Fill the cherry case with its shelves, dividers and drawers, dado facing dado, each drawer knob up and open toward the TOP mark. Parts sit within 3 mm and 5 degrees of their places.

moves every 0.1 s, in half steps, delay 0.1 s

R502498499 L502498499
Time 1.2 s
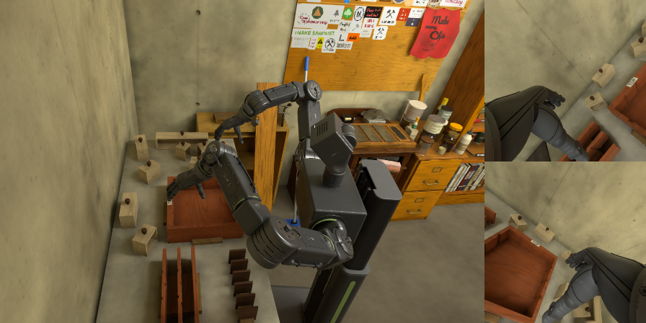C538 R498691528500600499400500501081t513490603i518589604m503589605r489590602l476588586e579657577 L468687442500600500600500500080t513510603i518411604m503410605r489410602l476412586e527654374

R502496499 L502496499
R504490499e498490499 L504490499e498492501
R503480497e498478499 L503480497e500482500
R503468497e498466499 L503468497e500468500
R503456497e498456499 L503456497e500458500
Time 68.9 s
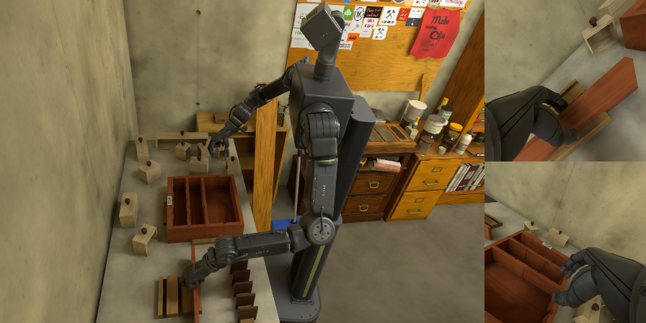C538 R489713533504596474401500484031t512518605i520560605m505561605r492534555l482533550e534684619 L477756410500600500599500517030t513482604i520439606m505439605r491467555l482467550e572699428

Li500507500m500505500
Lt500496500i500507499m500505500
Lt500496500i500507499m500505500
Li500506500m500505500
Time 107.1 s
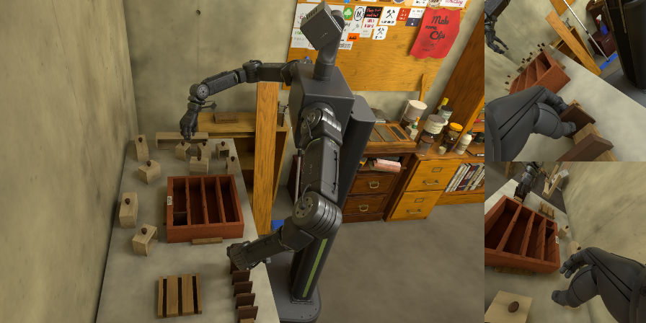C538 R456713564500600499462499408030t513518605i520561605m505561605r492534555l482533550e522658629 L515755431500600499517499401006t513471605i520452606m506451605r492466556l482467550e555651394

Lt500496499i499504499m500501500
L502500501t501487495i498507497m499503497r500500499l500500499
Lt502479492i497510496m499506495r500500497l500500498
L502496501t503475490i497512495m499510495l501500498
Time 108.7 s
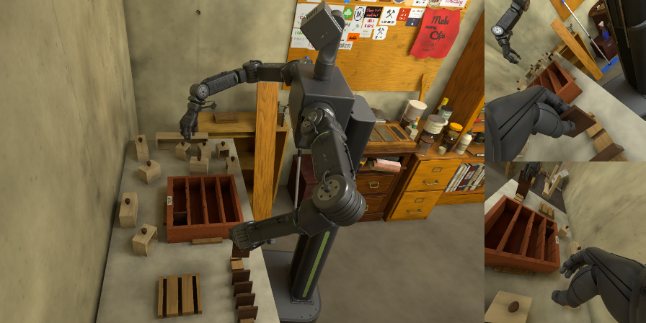C538 R456713564500600499462499408030t513518605i520561605m505561605r492534555l482533550e522658629 L515732431500600499517499401002t512469605i522455606m506454605r492466548l482466544e564635391

L502498501
Lt504477490r499499499l500499499
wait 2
L483498520498498499500t504480492i496510495m498508495r500499500
L463498543493498498500t503482493i496509496m498507496
L436498578489498497500t503484494r500499500
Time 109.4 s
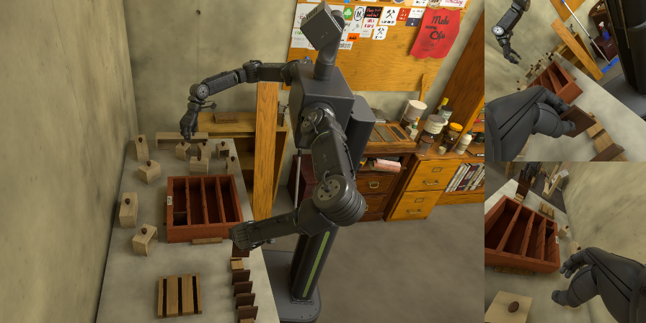C538 R456713564500600499462499408030t513518605i520561605m505561605r492534555l482533550e522658629 L515732431501600499517499401002t513469605i522455606m506453605r491465547l482465543e564635391

L414496603484496496500t503485495i497509497m500506497
L400496620482496497500t503486495i498508497
L393496624480494498500t503487495e391584539
L392496627480494498500m499505498
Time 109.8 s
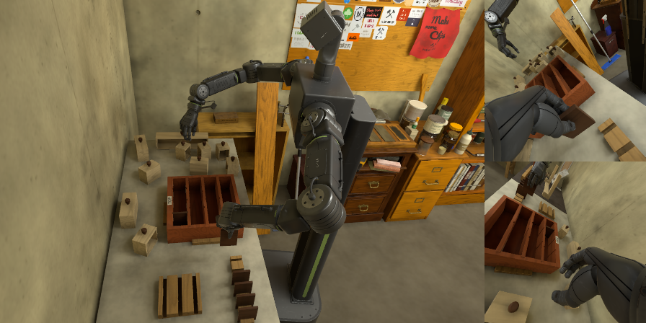C538 R456713564500600499462499408030t513518605i520561605m505561605r492534555l482533550e522658629 L502732446503600491518491402003t513470605i521454606m506453605r491464547l482465543e554645393

L391494629479494498500t502487496
L391492629480496498500
L391492629480496498500i498507497
L393494630480496496500
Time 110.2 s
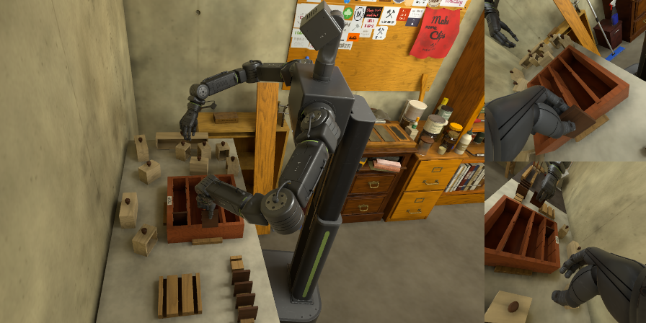C538 R456713564500600499462499408030t513518605i520561605m505561605r492534555l482533550e522658629 L484731467506598480520479404003t513470605i521455606m505453605r491464547l482465543e533659404

L396498627480496496500t503487496i498507498
L406502618482496497500
L417508605485496498500t502488496
L432512587487498498500i498508497e431504619
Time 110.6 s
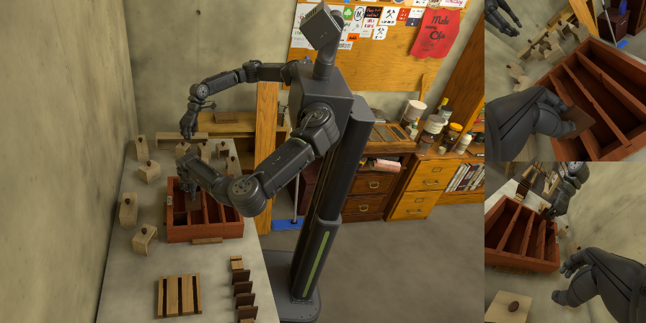C538 R455714564500600499462499408030t513518605i520561605m505561605r492534555l482533550e522658629 L466731487510595470522468408003t513470605i521454606m505453605r491464547l482465543e512666425

L444516571489498499500
L456518555491498498500
L465518542494498500500
L478512525496500501500
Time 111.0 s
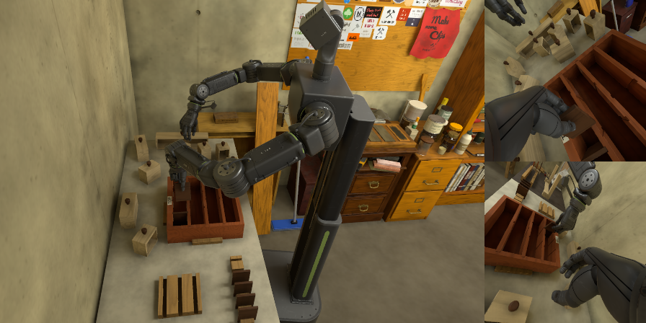C538 R456714564500600499462499408030t513518605i520561605m505561605r492534555l482533550e522658629 L455733501512592463522461411003t513470605i521455606m505453605r491464547l482465543e502666444

hold
hold
hold
hold
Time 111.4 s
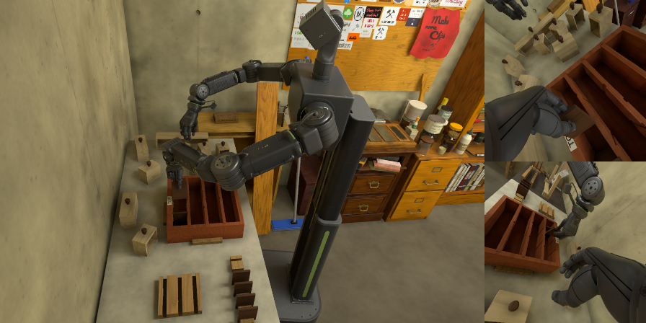C538 R456714564500600499462499408030t513518605i520561605m505561605r492534555l482533550e522658629 L452735504512591461523460411003t513470605i521455606m505453605r491464547l482465543e501667450

hold
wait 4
L503498497
hold
hold
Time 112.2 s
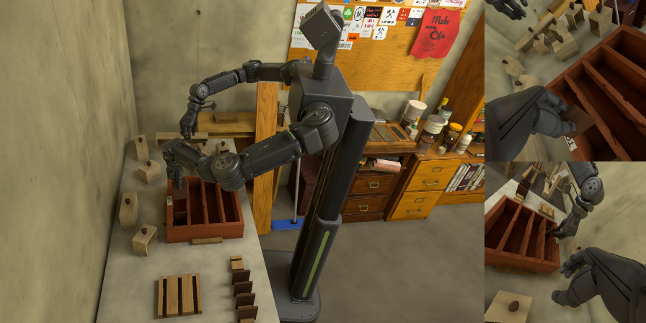C538 R456714564500600499462499408030t513518605i520561605m505561605r492534555l482533550e522658629 L452735504512592462523460411003t513470605i521455606m505453605r491464547l482465543e501667449

L501500498
hold
Lt501488496
hold
L502498501501502498500
L501500502504506493500
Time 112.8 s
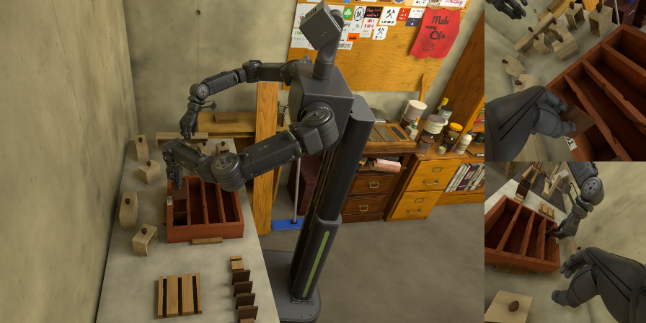C538 R456714564500600499462499408030t513518605i520561605m505561605r492534555l482533550e522658629 L452735504512592462523460411003t513470605i521455606m505453605r491464547l482465543e501667449

L501502502
L500506500
L500506500
L499506498
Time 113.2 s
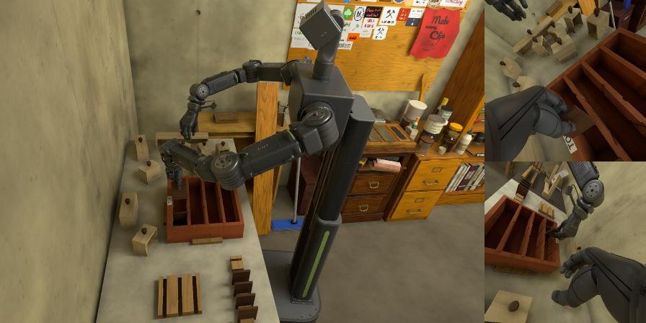C538 R456714564500600499462499408030t513518605i520561605m505561605r492534555l482533550e522658629 L451736504514592463519461410003t512470605i521455606m505453605r491464547l482465543e500667451

L499504498499502498500
L499502498
L500500500501506498500
L499500502501508498500
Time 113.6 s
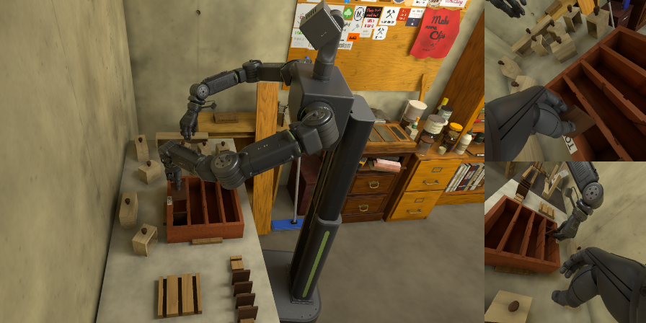C538 R456714564500600499462499408030t513518605i520561605m505561605r492534555l482533550e522658629 L451737504515592462518460410003t512470605i521455606m505453605r491464547l482465543e500668453

L498500501501510498500
L500500500499510498500
hold
L502498499
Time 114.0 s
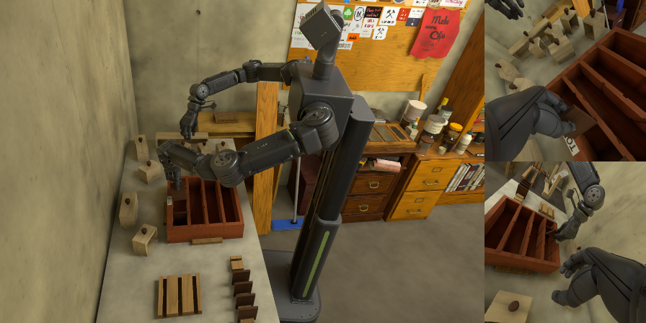C538 R456714564500600499462499408030t513518605i520561605m505561605r492534555l482533550e522658629 L450737505514591462513460409003t513470605i521455606m505453605r491464547l482465543e500668455

L502498499
hold
hold
L506498498506500505500
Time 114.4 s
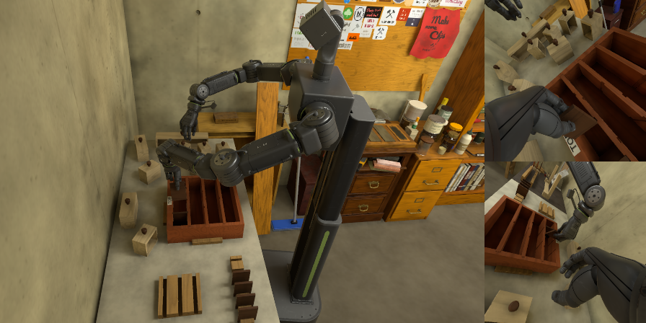C538 R456714564500600499462499408030t513518605i520561605m505561605r492534555l482533550e522658629 L450737505514591462511460409003t513470605i521455606m505453605r491464547l482465543e500668455

L508498498509500510500
L510498497508500514500
L510500497504500513500
L510500499500500515500
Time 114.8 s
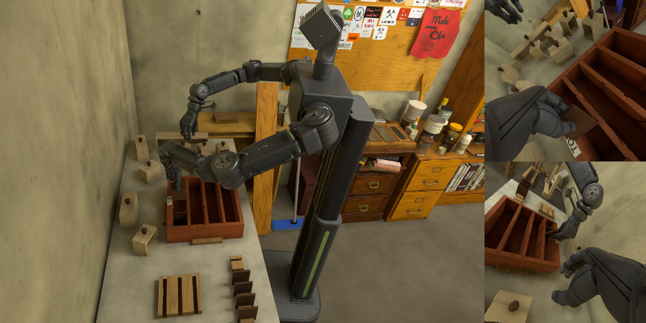C538 R456714564500600499462499408030t513518605i520561605m505561605r492534555l482533550e522658629 L450737505510593465513464408003t513470605i521455606m505453605r491464547l482465543e501668452

L508502500500498513500
L505500503498494509500
L502500501500490506500
L501498502504488505500
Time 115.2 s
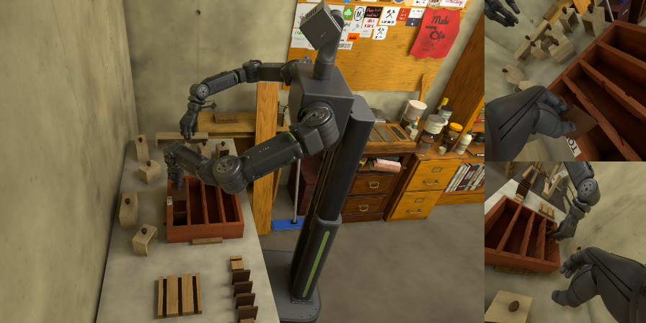C538 R456714564500600499462499408030t513518605i520561605m505561605r492534555l482533550e522658629 L451737505503594465517465408003t513470605i521455606m505453606r491464547l482465543e502669448

L504498499507490504500
L506496492519494507500
L510496484530496508500
L511498476538500509500
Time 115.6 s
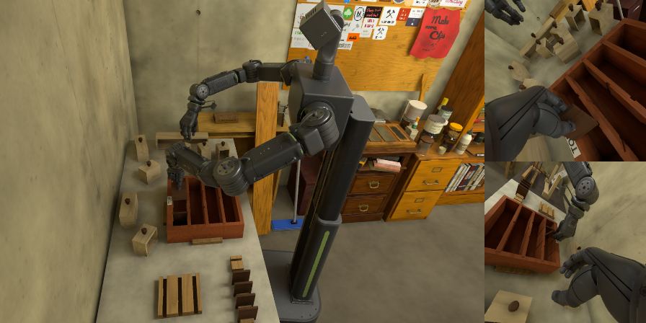C538 R456714564500600499462499408030t513518605i520561605m505561605r492534555l482533550e522658629 L451737505503595469523469408003t513470605i521455606m505453606r491464547l482465543e503670446

L510498470545500510500e542518437
L509502468545500510500
L508504470542500508500
L506506477528500504500
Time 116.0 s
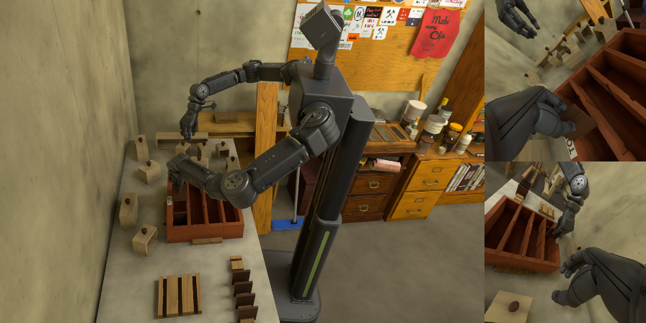C538 R456713564500600499462499408030t513518605i520561605m505561605r492534555l482533550e522658629 L453737501497600495524495403003t512470605i521455606m505453606r491464547l482465543e512673433

hold
hold
hold
hold
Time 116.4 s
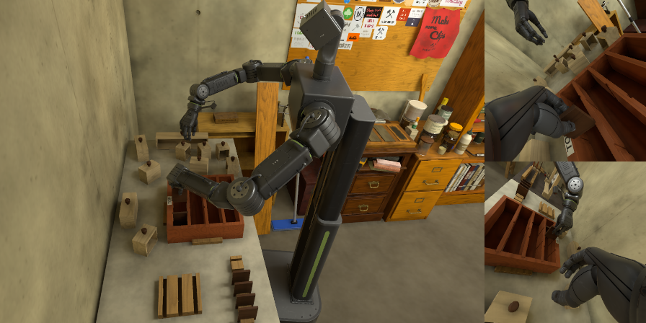C538 R456714564500600499462499408030t513518605i520561605m505561605r492534555l482533550e522658629 L453738500496600504524505403003t512470605i521455606m505453606r491464547l482465543e514675431

hold
L503502497502500501500
L503508495507498502500
L503520495
